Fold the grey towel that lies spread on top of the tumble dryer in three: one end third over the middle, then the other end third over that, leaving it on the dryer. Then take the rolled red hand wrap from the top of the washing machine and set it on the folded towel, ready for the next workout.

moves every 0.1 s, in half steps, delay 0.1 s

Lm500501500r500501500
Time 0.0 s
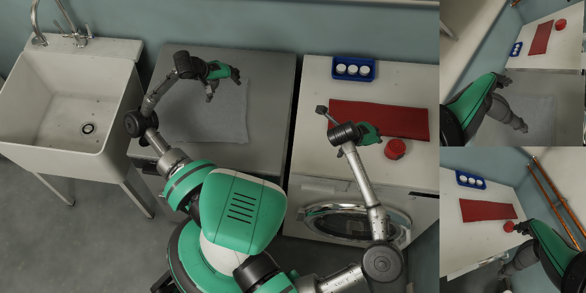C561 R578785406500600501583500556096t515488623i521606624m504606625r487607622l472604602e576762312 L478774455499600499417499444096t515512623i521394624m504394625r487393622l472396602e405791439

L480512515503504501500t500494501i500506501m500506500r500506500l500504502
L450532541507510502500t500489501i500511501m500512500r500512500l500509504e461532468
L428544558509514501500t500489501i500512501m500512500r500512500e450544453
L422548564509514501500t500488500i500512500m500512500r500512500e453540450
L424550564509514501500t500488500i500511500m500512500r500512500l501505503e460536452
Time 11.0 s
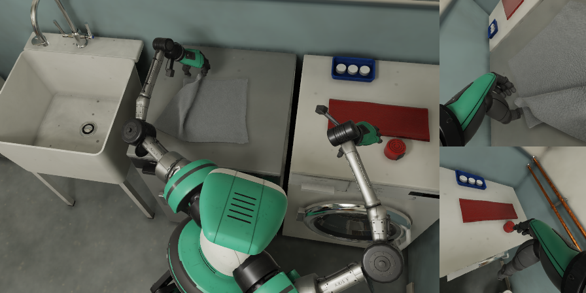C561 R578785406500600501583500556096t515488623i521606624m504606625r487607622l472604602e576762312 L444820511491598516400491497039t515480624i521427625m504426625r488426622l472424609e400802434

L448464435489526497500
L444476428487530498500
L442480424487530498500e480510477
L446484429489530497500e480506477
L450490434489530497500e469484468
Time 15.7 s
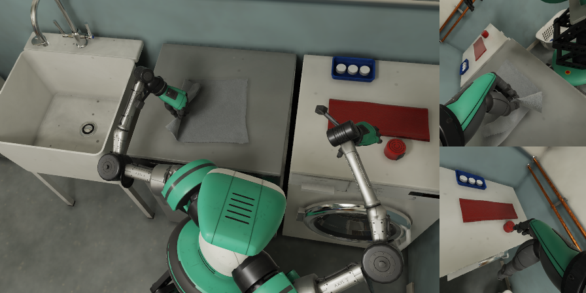C561 R578785406500600501583500556096t515488623i521606624m504606625r487607622l472604602e576761311 L435819459492600501404492526000t514464625i522449626m504448626r488453622l472451610e382807403

Re501506504 L539556463501486502500e500540466
L535562466501486502500
L532556469501488504500
L519534479
L508510491500498500500
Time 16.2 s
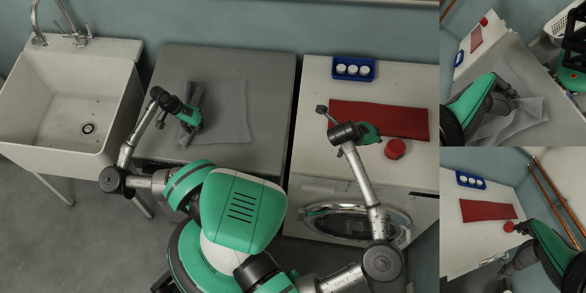C561 R578785406500600501583500556096t515488623i521606624m504606625r487607622l472604602e576762312 L445834449488599501402488514000t514463625i522449626m503449626r488453622l472451610e382814394

L502502499
hold
hold
hold
hold
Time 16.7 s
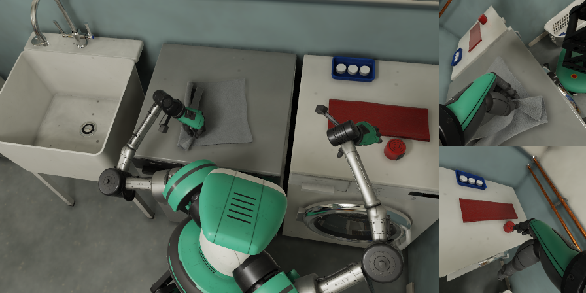C561 R578785406500600501583500556096t515488623i521606624m504606625r487607622l472604602e576762312 L445834449489599500402489514000t514463625i522449626m503449626r488453622l472451610e382814394

hold
Lt506461479i496521490m502510494
Lt504472487i497512494m502504496r499494501l499495500
Lt501495496i499492500m501490499r500487501l499487501
Lt501512499i499483499m501486500r499479500l500481500
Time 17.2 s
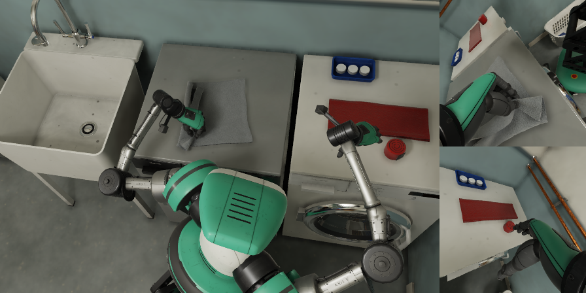C561 R578785406500600501583500556096t515488623i521606624m504606625r487607622l472604602e576762312 L445834449489599500402489514001t514463625i521447626m504447625r487450622l472448610e382814394

Lt501517500i501482499m500485500r500485499l501483499
Lt500517501i500486499m500487500r501492499l501490499
Lt500507500i500495500m500494500r501495500l501494499
Lt500501501m500498501
Li500501501r500497500l500498500
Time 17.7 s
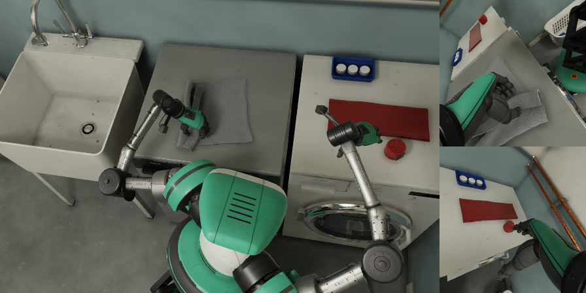C561 R578785406500600501583500556096t515488623i521606624m504606625r487607622l472604602e576762312 L445834449489599500402489514035t515478624i521428625m504429625r488431622l473428609e382814394

hold
Lt500499500i500501500
hold
L500496500
L502480499
L504462499
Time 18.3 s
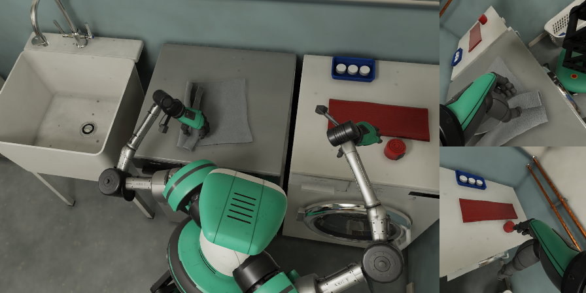C561 R578785406500600501583500556096t515488623i521606624m504606625r487607622l472604602e576762312 L445833449489599500402489514033t515477625i521429625m504429626r488429622l472426609e382814395

L506454498
L506456500
L502472499
L500490500
hold
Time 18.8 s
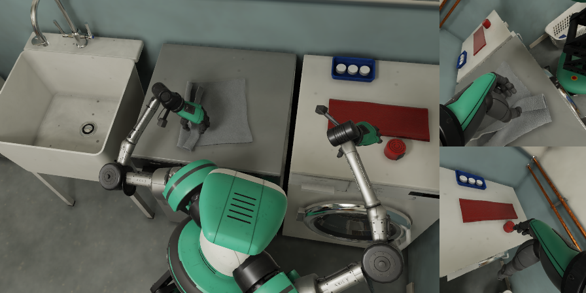C561 R578785406500600501583500556096t515488623i521606624m504606625r487607622l472604602e576762312 L446824449489599501402489514033t515477625i521429625m504429626r488429622l472426609e382812399

hold
L475504533499500498500t500494500i500505500m500506500r500506500l500506500e500492506
L450506566499500496500t500488500i500511500m500512500r500512500l500511500e500490513
L437508581499500496500t500488500i500512500m500512500r500512500l500512500
L437508581501500496500t501491498i500504499m500503499r500506500l500506500
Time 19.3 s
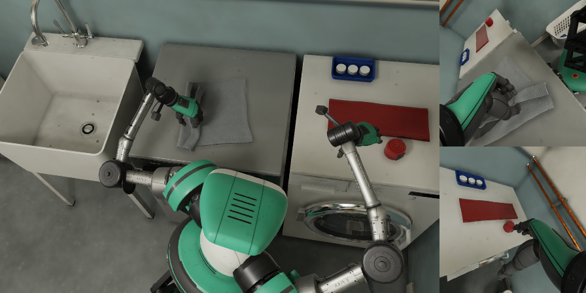C561 R578785406500600501583500556096t515488623i521606624m504606625r487607622l472604602e576762312 L438825460491600499401491514014t515467625i521439626m504439626r488439622l472436609e383811402

L441512579t500499500i500502500m500502500r500502500
L445520572501500497500t500494498i500504499m500503499r500501500l500501500
L463534549t501482494i499511497m500507498e505494517
L486544523t500499500i500501500m500501500
L517536507t501494498i500503499m500502499
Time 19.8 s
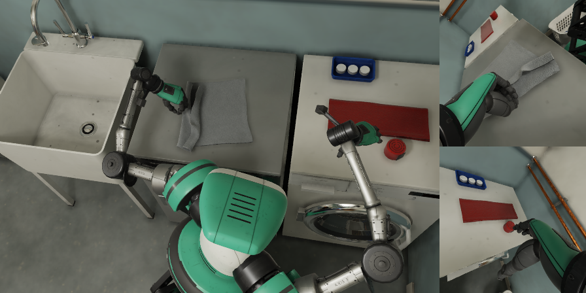C561 R578785406500600501583499556096t515488623i521606624m504606625r487607622l472604602e576762312 L427832475493600500401494513000t515456622i521445624m504444624r488442622l472439609e385810408

L542522499t500508502i500497501m500498501
L556508499t499507502
L558502498t499507502m500498501
L558500497
L558500497e513510521
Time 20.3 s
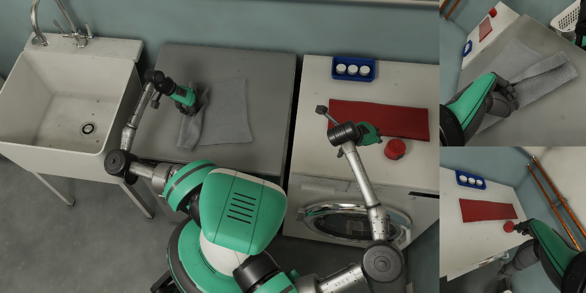C561 R578785406500600501583500556096t515488623i521606624m504606625r487607622l472604602e576762312 L441836475493600500401493514007t515464624i521442625m504442625r488442622l472439609e386811411

L560498498e517512526
L558492498e515502527
L551468496e513490529
L543438497e515480535
L535416497
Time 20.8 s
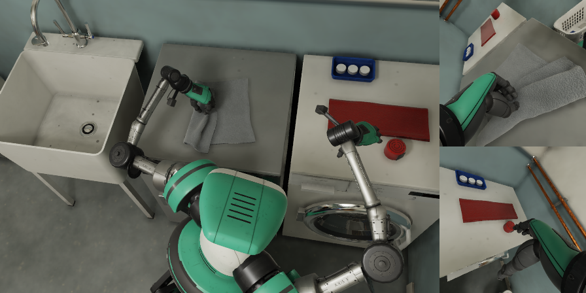C561 R578785406500600501583500556096t515488623i521606624m504606625r487607622l472604602e576762312 L455829475493600500401493514007t515464624i521442625m504442625r488442622l472439609e390810419

L526412496
L514444498
L504480499
hold
hold
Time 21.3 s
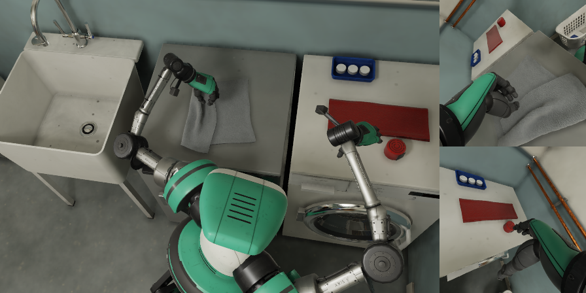C561 R578785406500600501583500556096t515488623i521606624m504606625r487607622l472604602e576762312 L458817474493600500401493513007t515464624i521442625m504442625r488442622l472439609e393807425

hold
hold
L499508475494514495500
L496516449489530493500
L495520439489534493500
L495520439489534493500e489514478
